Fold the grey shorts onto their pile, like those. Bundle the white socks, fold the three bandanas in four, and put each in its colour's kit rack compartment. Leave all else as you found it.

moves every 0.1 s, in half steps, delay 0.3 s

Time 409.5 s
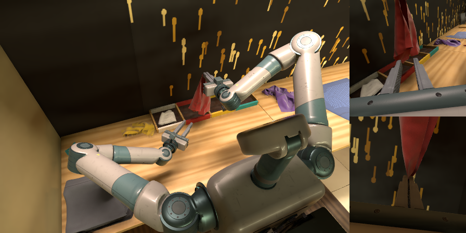C547 R535668480474521594404500473002e622610440 L514722445548514587588500452030e410676361

hold
hold
hold
hold
hold
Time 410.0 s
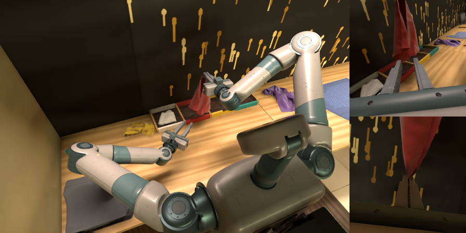C547 R535668480474521594404500473002e622610440 L514722445548514587588500452030e410676361

hold
hold
hold
hold
hold
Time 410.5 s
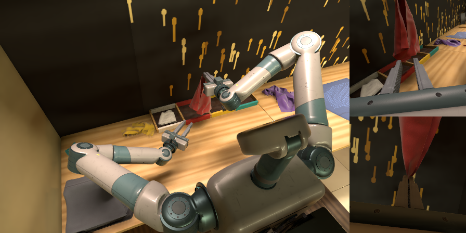C547 R535668480474521594404500473002e622610440 L514722445548514587588500452030e410676361

hold
hold
hold
hold
hold
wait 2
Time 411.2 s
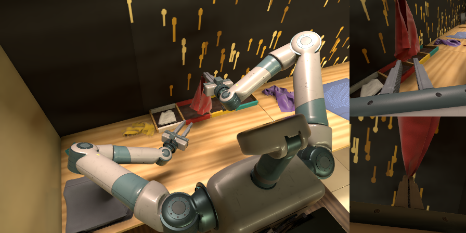C547 R535668480474521594404500473002e622610440 L514722445548514587588500452030e410676361

hold
hold
hold
hold
hold
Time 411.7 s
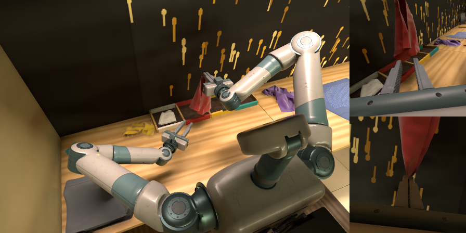C547 R535668480474521594404500473002e622610440 L514722445548514587588500452030e410676361

hold
hold
hold
hold
hold
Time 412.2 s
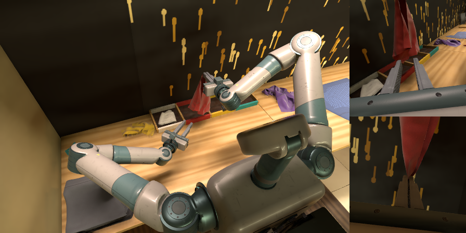C547 R535668480474521594404500473002e622610440 L514722445548514587588500452030e410676361

hold
hold
hold
hold
hold
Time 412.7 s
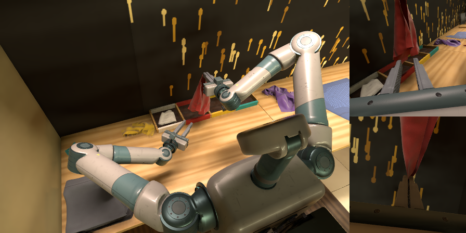C547 R535668480474521594404500473002e622610440 L514722445548514587588500452030e410676361

hold
hold
hold
hold
hold
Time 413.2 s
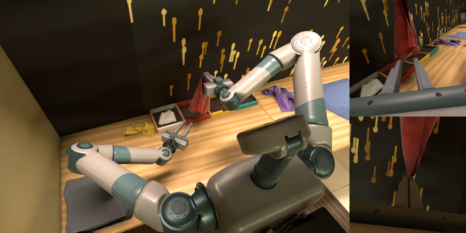C547 R535668480474521594404500473002e622610440 L514722445548514587588500452030e410676361

hold
hold
hold
hold
hold
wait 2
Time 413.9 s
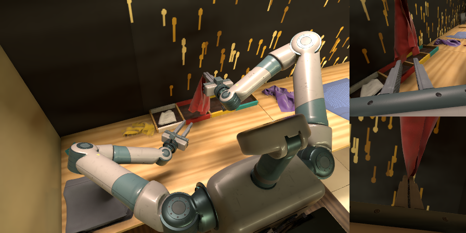C547 R535668480474521594404500473002e622610440 L514722445548514587588500452030e410676361

hold
hold
hold
hold
hold
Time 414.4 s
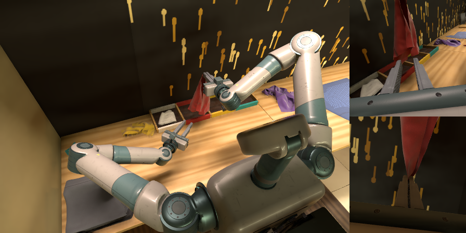C547 R535668480474521594404500473002e622610440 L514722445548514587588500452030e410676361

hold
hold
hold
hold
hold
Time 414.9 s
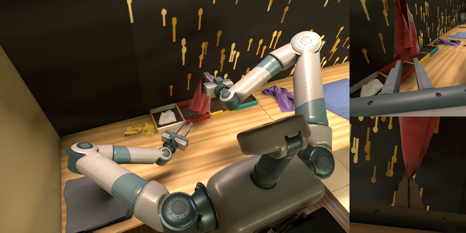C547 R535668480474521594404500473002e622610440 L514722445548514587588500452030e410676361

hold
hold
hold
hold
hold
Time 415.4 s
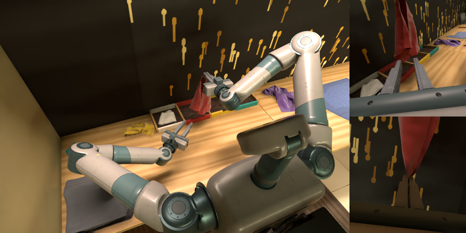C547 R535668480474521594404500473002e622610440 L514722445548514587588500452030e410676361

hold
hold
hold
hold
hold
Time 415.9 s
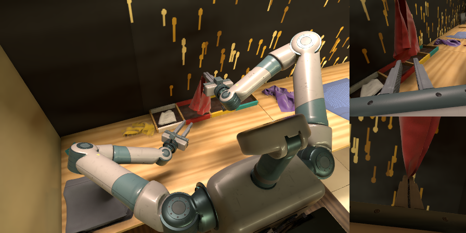C547 R535668480474521594404500473002e622610440 L514722445548514587588500452030e410676361

hold
hold
hold
hold
hold
hold
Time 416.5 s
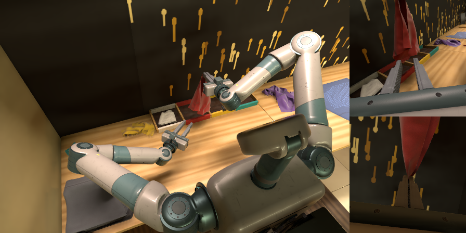C547 R535668480474521594404500473002e622610440 L514722445548514587588500452030e410676361

hold
hold
hold
hold
hold
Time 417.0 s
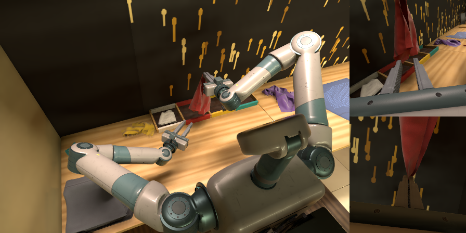C547 R535668480474521594404500473002e622610440 L514722445548514587588500452030e410676361

hold
hold
hold
hold
hold
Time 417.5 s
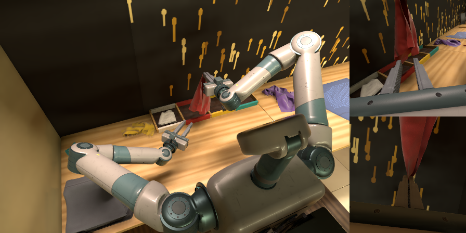C547 R535668480474521594404500473002e622610440 L514722445548514587588500452030e410676361

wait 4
R501498496500498500500 L503500499500502500500
R500498496500494500500 L503500499502504501500
R499498493500488500500 L504500501503508499500
R497498490500484500500 L504500500503510499500
R496498488500480500500 L506500500503512499500
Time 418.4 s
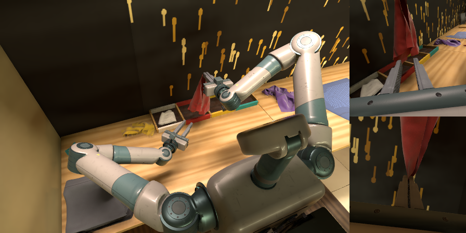C547 R535668480473521594404500473002e622610440 L514722445548514587588500452030e410676361

R495498485500476500500e559526502 L506502500501514498500
R495498485500474500500e568536503 L506504500501516498500
R497498486500474500500e572542503 L506506500503516499500
R497498486500474500500e569536500 L506506500503516499500
R496498483500474500500e565526494 L504504500503516497500
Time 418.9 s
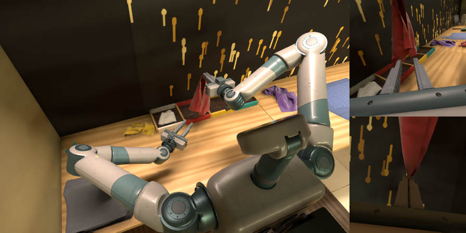C547 R534668479464521591407500463002e628611439 L515722446553512584584500446030e409676359

R494498483500474500500 L504504500503516497500
R493498484500474500500 L504506500503516497500
R495498485500474500500 L506504500503518499500
R495498485500474500500e564538491 L506506500503518499500
R495498485500474500500e563544493 L506504500503516499500
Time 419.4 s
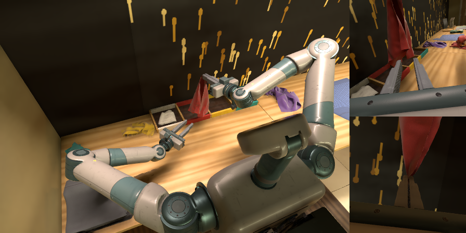C547 R533668476449521583415500448002e642617439 L516724446562510578578499437030e408680355

R496498483500474500500e561550492 L504506500503516499500
R495496485502474501500e558538489 L504504501503516497500
R496496483501474503500 L504506501503516499500e503520497
R495498485499474502500 L504506500501516498500
R495498485500474500500 L504506500503516499500
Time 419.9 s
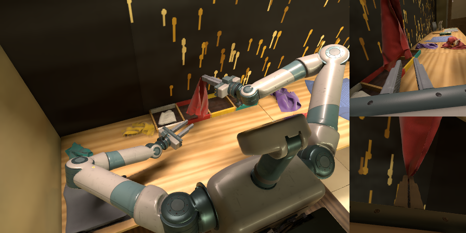C547 R532668474436522574425500434002e654623437 L517725447571508570570500429030e407686351

R493500484500474500500 L507506499503516499500
R495498485500474500500 L507504499503516497500
R495500485500476500500 L506504500501514498500
R497498486500478500500 L507504499501514498505
R496498488500482500500 L504502500501512498500
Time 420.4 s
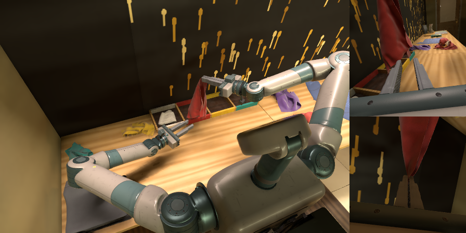C547 R531668471424521561437500422002e663628434 L518726447578506562562500422030e408686353

R497498490500486500500 L503500499503510499500
R497498490500490500500 L501500498502506501497
R499498493
hold
hold
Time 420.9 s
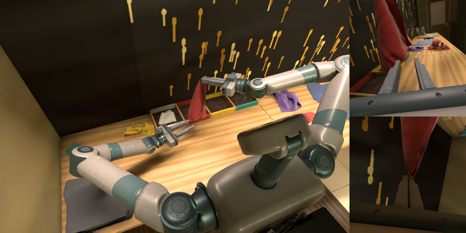C547 R530668469416521550449500414002e669631431 L519727448584504554554500416034e411679360

hold
hold
hold
hold
hold
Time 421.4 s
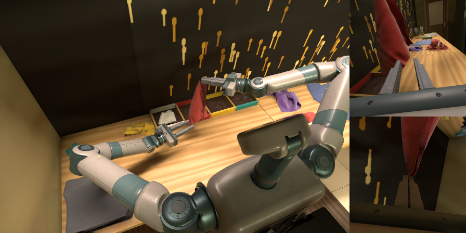C547 R530668469415521548451500413002e669631431 L518728448584504554554501416032e411679361

L499496497
hold
hold
hold
hold
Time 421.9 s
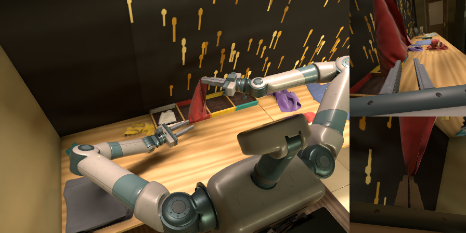C547 R530668469415521548451500413002e669631431 L518727448584504554554501416032e411679361

hold
hold
hold
hold
hold
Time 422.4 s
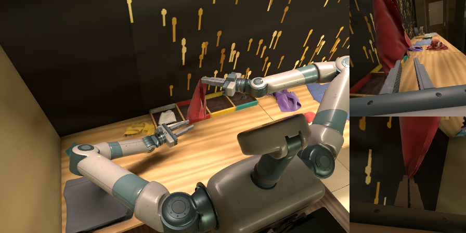C547 R530668469415521548451500413002e669631431 L518727448584504554554501416032e411678360

hold
hold
hold
hold
hold
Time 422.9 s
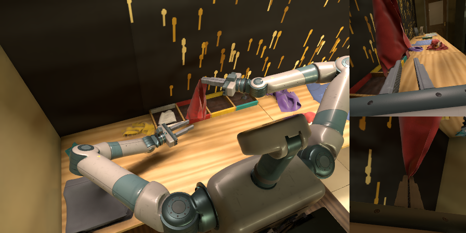C547 R530668469415521548451500413002e669631431 L518727448584504554554501416032e411678360

hold
hold
hold
hold
hold
